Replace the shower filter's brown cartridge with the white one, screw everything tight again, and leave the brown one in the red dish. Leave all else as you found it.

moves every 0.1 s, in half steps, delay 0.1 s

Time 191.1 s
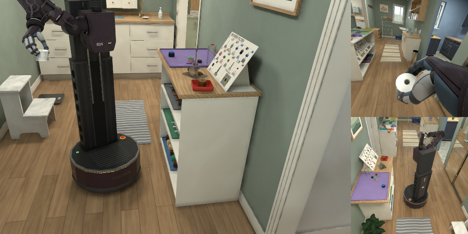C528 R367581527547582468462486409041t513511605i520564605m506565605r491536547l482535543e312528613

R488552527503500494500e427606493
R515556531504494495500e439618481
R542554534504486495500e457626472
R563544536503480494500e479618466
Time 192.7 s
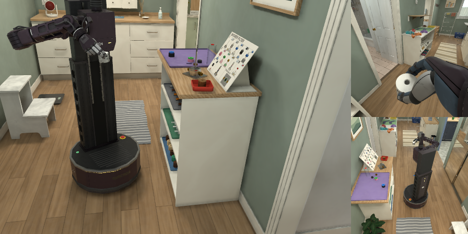C528 R426589571560576526541499409041t513511605i520564606m506565605r491536547l482535542e325580582

R548478565505470497500
R533482550503476498500
R522488536502482499500
R511494519502490499500
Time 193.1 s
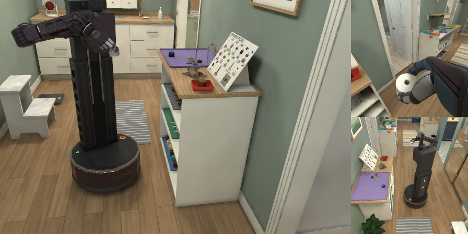C528 R433586582555575538557500418041t513511605i520564606m506565605r491536547l482535542e331575579

hold
hold
R501498502
hold
hold
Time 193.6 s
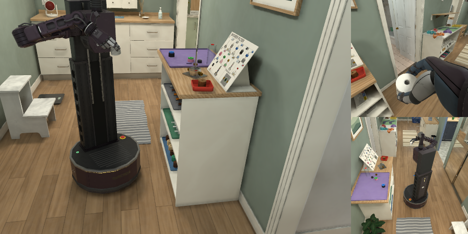C528 R433585583554574539558501418041t513511605i520564606m506565605r491536547l482535542e331575578

B501500504
B502501512
B503503522
B504504531
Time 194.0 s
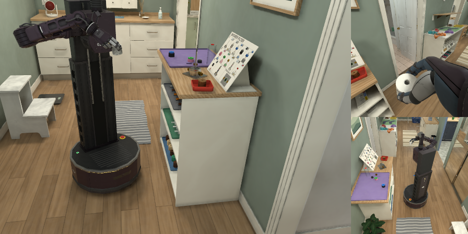C528 R438585584553574541560501420041t513511605i520564606m506565605r491536547l482535542e336575576

B506505540
B507506548
B508507557
B508507562
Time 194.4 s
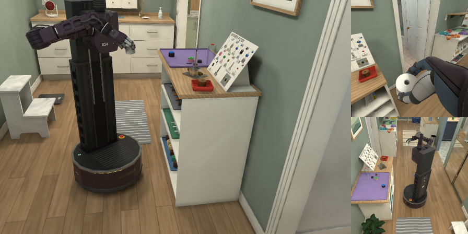C528 R456585593547574548571501430041t513511605i520564606m506565605r491536547l482535542e356575570

B509508568
B510509573
B511509578
B511509580
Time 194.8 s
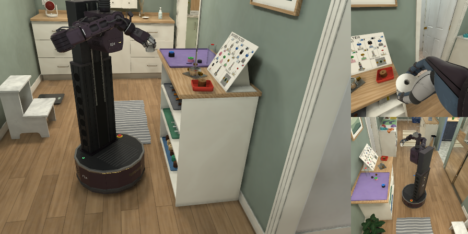C528 R481585610535574557585501447041t513511605i520564606m506565605r491536547l482535542e388575566

B511510580
B510510580
B510510580
B511509578
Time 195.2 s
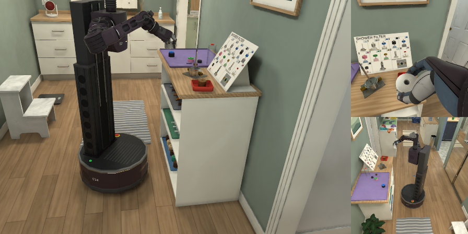C528 R503585635520574564595501469041t513511605i520564606m506565605r491536547l482535542e424575570

B511509574
B510509571
B508508565
B507507558
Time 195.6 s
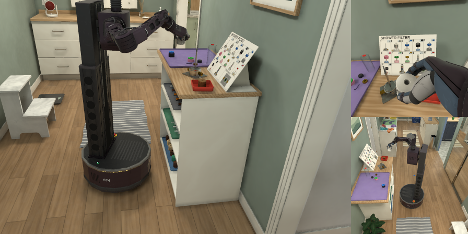C528 R518585661506574567599501490041t513511605i520564606m506565605r491536547l482535542e453575581

B507506551
B506505543
B505504535
B504503525
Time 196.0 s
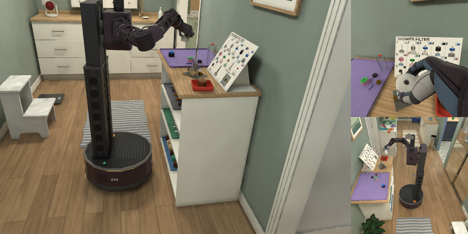C528 R523585679497574567600501504041t513511605i520564606m506565605r491536547l482535542e471575591

B502501515
hold
hold
hold
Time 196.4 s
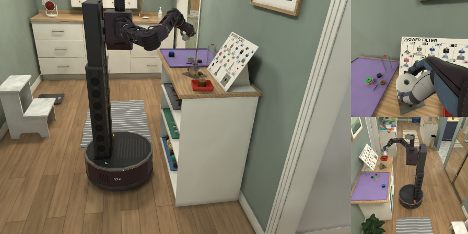C528 R524585682495574567600501506041t513511605i520564606m506565605r491536547l482535542e474575593

hold
hold
R496512521
R492528539500498500500
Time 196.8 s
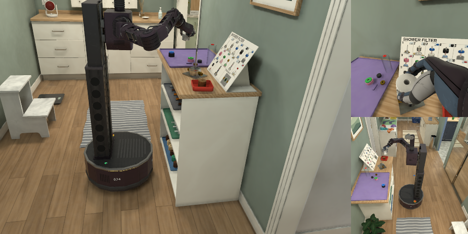C528 R524586683495574567600501506041t513511605i520564606m506565605r491536547l482535542e475576593

R489548566498494501500
R488564585497488499500
R487576599496480497500
R487580604496476497500
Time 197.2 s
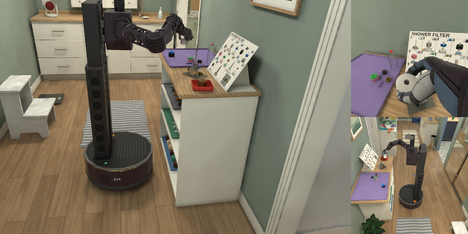C528 R521598698490575565599501514041t513511605i520564606m506565605r491536547l482535542e484582602

R484582607496472497500
R484582610495472498500i500489498e551546584
R485582609495472498500e545540585
R488584610495472498500
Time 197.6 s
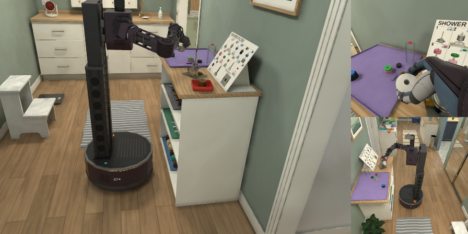C528 R518615720478578559594501533041t513511605i521564606m506565605r491536547l482535542e495591619

R488584605496472497500
R486580597495474496500
R485578591496478497500
R485572584496484497500
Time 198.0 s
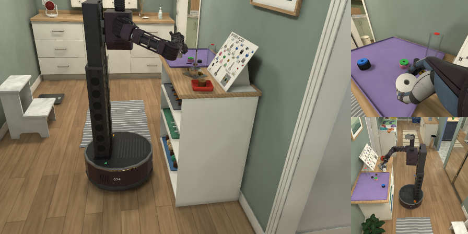C528 R515631740469580552587501550041t513511605i521564606m506565605r491536547l482535542e500600637

R489558566499492498500
R490542544
R494522522
hold
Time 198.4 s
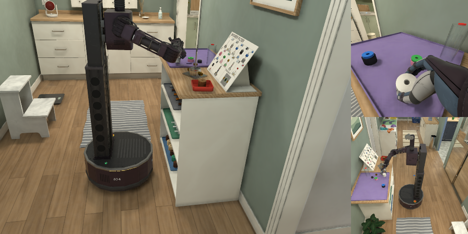C528 R513640749468580550585501553041t513511605i521564606m506565605r491536547l482535542e499606646

hold
hold
R499508503496500497500
R500516504494500494500
R500516504
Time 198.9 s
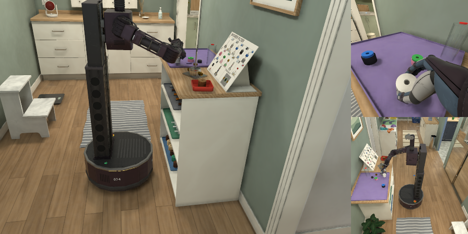C528 R514642749469581549585501553041t513511605i521564606m506565605r491536547l482535542e499607647

R498510501496500497500t501518497i499492498m499490497
R498504501497498499500t500506499i499497499m499497499
R498500501500496500500t500499500i500501500m500501500e504490500
Rt500497500i500503500m501503500
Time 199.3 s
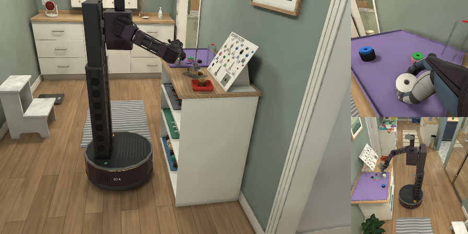C528 R514643750469582548584500554043t513510604i521565606m506566605r491536547l482535542e499606648

R498498501500498500500t500495500i500505500m501505500
R498488501t500488500i500516499m500513500r500498502l500499503
R497474499t499494500i499508500m499507500r500499502
R501450490499500498500t499496500i499507500m499506500r500498505l501498505
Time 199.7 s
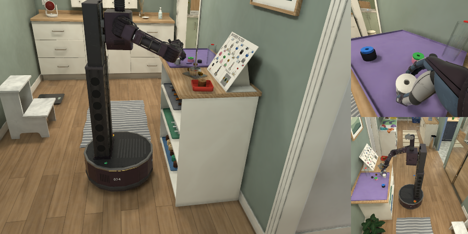C528 R514641749469582547584500555063t513501605i521577605m506576605r491535549l481534544e500605647

R502430476496502497500t500501500i499500500m499501500r500500504l500500503
R506412449487506493500t500501500r500499503l500500503
R506406425479510491500i500501500m500499500r500499504l500499503e514418451
R508402411473514488500t500506500i500498500m500496500r500499502l501499502e511400450
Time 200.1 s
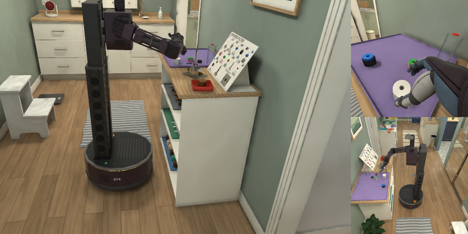C528 R515628742473586544585500552063t513502605i520577606m505577605r491534553l481534548e503593640

R507406407466516485500t499500500i500501500m500499500r500500502l501499502
R507410407463518484500t500507500i500496500m500497500l501500500
R507410407462518482500t500498500i500499500m500501500e485350460
R507412407463518484500t500499500e467322457
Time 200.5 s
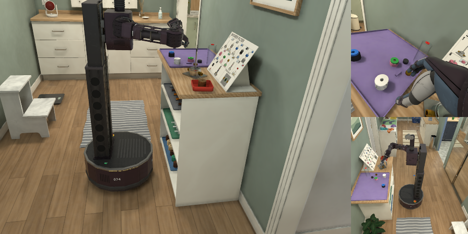C528 R517610722486595526591501542057t512506605i520576606m505574605r492534555l482533550e502571631

R506412405463518484500e447322463
R508414404467516486500e430350461
R512418406474512490500e419374458
R512434422484508495500e429416459
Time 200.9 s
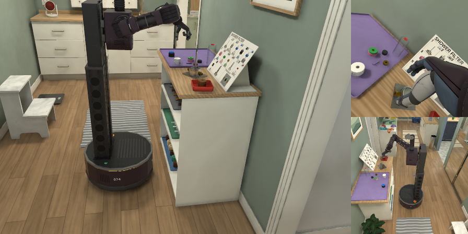C528 R520593702499600505595499531059t512504605i520575606m505575605r492534555l482533550e490540623

R509452442492504498500e446450466
R504474470e470476480
R501490490
hold
